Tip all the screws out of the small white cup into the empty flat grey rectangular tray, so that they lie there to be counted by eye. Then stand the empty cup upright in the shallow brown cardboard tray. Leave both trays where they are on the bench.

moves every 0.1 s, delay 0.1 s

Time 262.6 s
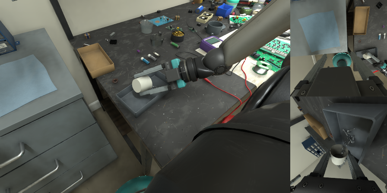C552 R494581327413548510528567431049e578494310 L429521320500600500581500559080e424491260

R498499499497502501500
R498499498496502501500
R498500498497501501500
R498500499497501501500
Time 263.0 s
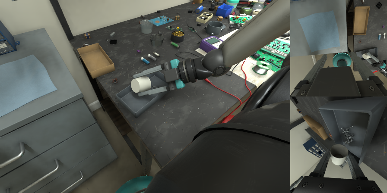C552 R493581326412547510525563426049e579495310 L429521320500600500581500559080e424491260

R499500499497502501500
R499500499497502501500
R498500499497501501500
R498500499497501501500
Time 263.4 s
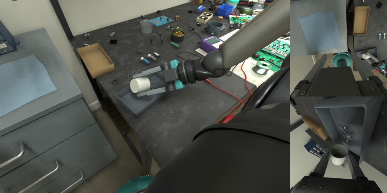C552 R492581326412546511522560423049e579496310 L429521320500600500581500559080e424491260

R499500499
hold
hold
hold
Re509506496
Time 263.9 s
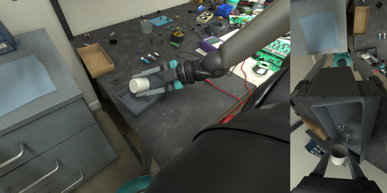C552 R492581325411545510521558422049e579496310 L429521320500600500581500559080e424491260

Re517513491
Re519515489
Re516514490
Re514512491
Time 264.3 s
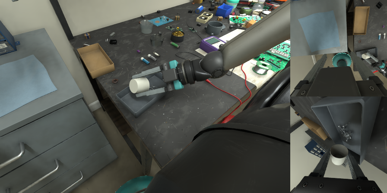C552 R492581325411545510521558422049e585501307 L429521320500600500581500559080e424491259

Re512512492
Re510511493
Re508511494
Re508509494
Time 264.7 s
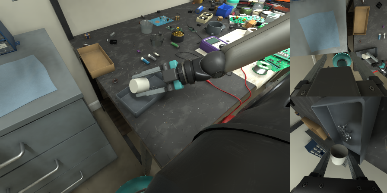C552 R492581325411545510521558422049e590506304 L429521320500600500581500559080e424491259

Re506508495
R500498500503499499500
R500494500509496499500e503501495
R500492500513494498500e502498495
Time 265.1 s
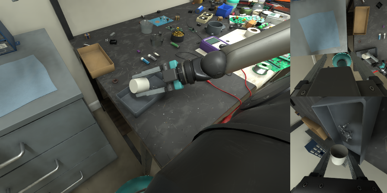C552 R492581325412545510522560423049e593509301 L429521320500600500581500559080e424491259

R500491501514493498500e501495496
R499491501514493499500e502496496
R499492501514493499500e501497497
R499493501514493498500e501497497
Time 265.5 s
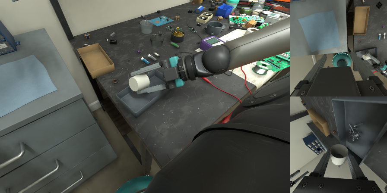C552 R491577326412545511530573439049e594508299 L429521320500600500581500559080e424491259

R498493501514493498500
R498494501514494498500
R499495502514494499500
R499495502514493499500
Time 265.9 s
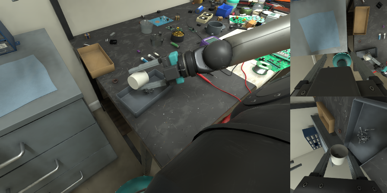C552 R491574326412546512538583460049e594507298 L429521320500600500581500559080e424491259

R498496502514493498500
R498496502514494498500
R497496503515494498500
R497497503515494498500
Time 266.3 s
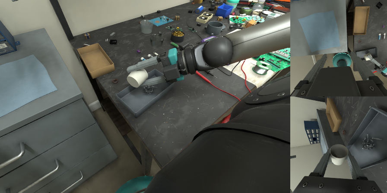C552 R490572327412546513544589486049e595507297 L429521320500600500581500559080e424491259

R497497503515495498500
R497497504515495498500
R495496504515495498500
R495497504515495497500
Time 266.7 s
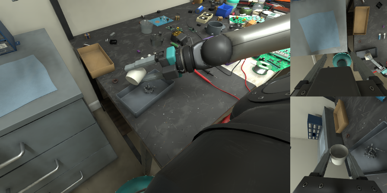C552 R489571328412545516547588508049e595509297 L429521320500600500581500559080e424491260

R495497504515495497500
R495497505515496497500
R495497506515496497500
R494498506514496497500
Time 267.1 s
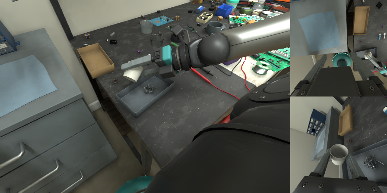C552 R487569330413545520549581531049e595511298 L429521320500600500581500559080e424491259

R494499506514497497500
R494499507514497497500
R493499507514497497500
R492500507513498496500
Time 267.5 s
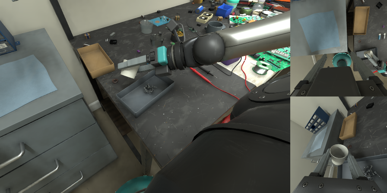C552 R484569333414544525551570551049e594513300 L429521320500600500581500559080e424491260

R491500508513499496500
R489500510514499495500
R487499512515500495500
R485500513514502495500
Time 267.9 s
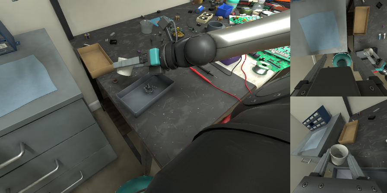C552 R480569337416544532553554565049e592517305 L429521320500600500581500559080e424491259

R484500514514502494500
R483501516514503493500
R482500517514504493500
R481500517512504493500e474541513
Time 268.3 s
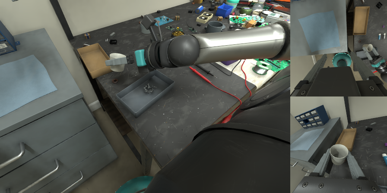C552 R473569343421543544559534573049e587535310 L429521320500600500581500559080e424491259

R481500517511504493500
R482500517510505494500
R483501517509506494500
R484501516507506495500
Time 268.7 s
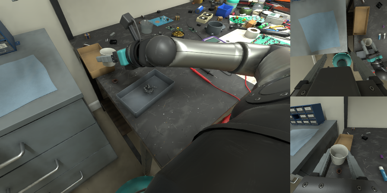C552 R465569351429543556567515573049e575551315 L429521320500600500581500559080e424491259

R485500516505506496500
R486501515503506497500
R487502514502506498500
R488503513501505499500
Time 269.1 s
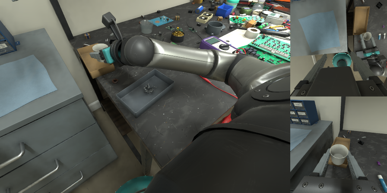C552 R458569358438542566574505567049e561559319 L429521320500600500581500559080e424491259

R489504513501505499500
R489505513501506499500
R489505513501506499500
R489506512501505499500
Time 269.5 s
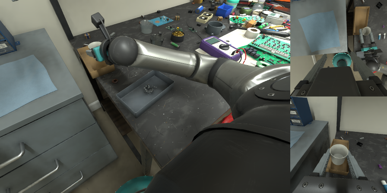C552 R453571364444542571579502561049e552563320 L429521320500600500581500559080e424491259

R490507512501504499500
R490508512501504499500
R491508512500505500500
R493507509500504500500
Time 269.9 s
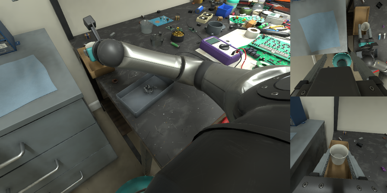C552 R448574370450542576583500555049e544565320 L429521320500600500581500559080e424491259

hold
hold
hold
R500500500
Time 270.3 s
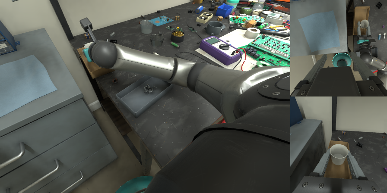C552 R446576372453542577585500552049e540566320 L429521320500600500581500559080e424491259

hold
Re503489507
Re505480512
Re504478512
Re503479511
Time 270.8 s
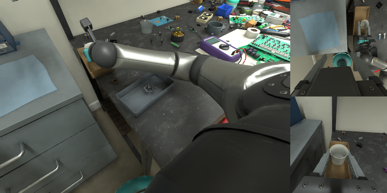C552 R446576372453542578585500552049e541562323 L429521320500600500581500559080e424491259

Re502479510
Re501484507
hold
hold
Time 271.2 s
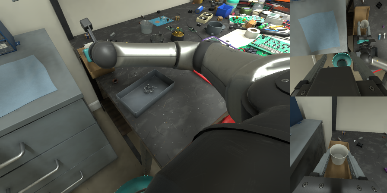C552 R446576372453542577585500552049e542553327 L429521320500600500581500559080e424491259

R500506501
R501513501
R501515500
R500513500
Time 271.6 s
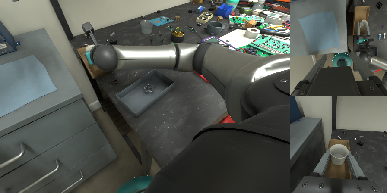C552 R447581372453542577585500552049e543555326 L429521320500600500581500559080e424491259

R500511500
R500510500
R500508500
R500507500
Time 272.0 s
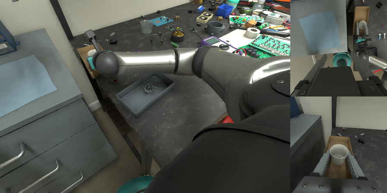C552 R447585372453542577585500552049e543557325 L429521320500600500581500559080e424491259

R500506500
R500505500
R500504500
R500503500
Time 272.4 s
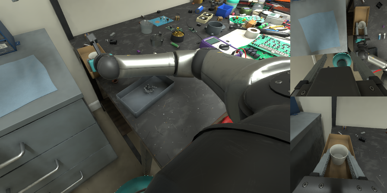C552 R447587372453542577585500552049e543558325 L429521320500600500581500559080e424491259

R500503500
hold
R500502499
hold
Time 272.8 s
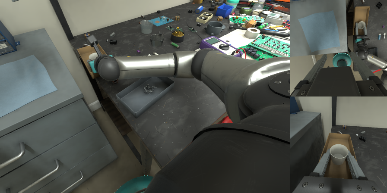C552 R447588372453542577585500552049e542558325 L429521320500600500581500559080e424491259

hold
R500501500500500500515
R500501500500500500510
hold
hold
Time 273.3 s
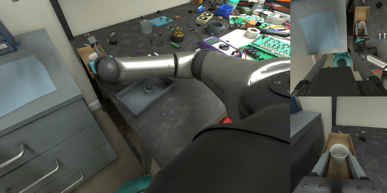C552 R447588372453542577585500552058e543559324 L429521320500600500581500559080e424491259

R500499499
R502497496
R504495494
R505494493
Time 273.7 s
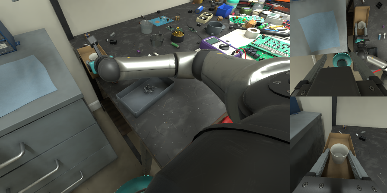C552 R447588371453542577585500552059e543558324 L429521320500600500581500559080e424491259

R505493493
R505492493
R505490493
R504489492
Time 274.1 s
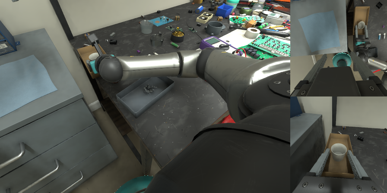C552 R449584368453542577585500552059e545557325 L429521320500600500581500559080e424491259

R505487492
R505484492
R505483492
R505482492
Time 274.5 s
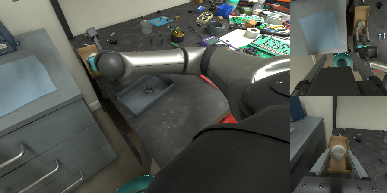C552 R452578364453542577585500552059e547555325 L429521320500600500581500559080e424491259

R505482493500500500509
R505482494
R506482495500500500513
R506481496
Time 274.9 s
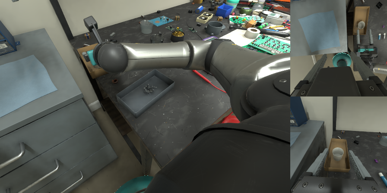C552 R454570361453542577585500552072e548552326 L429521320500600500581500559080e424491259

R507480497500500500504
R507480498
R507480499
R509479500
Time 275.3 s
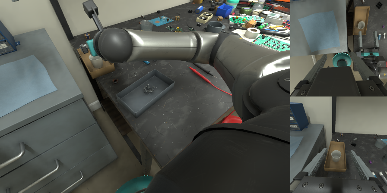C552 R457561360452542577585500552080e550549327 L429521320500600500581500559080e424491259

R510479500
R509478501
R507483501
R503492500
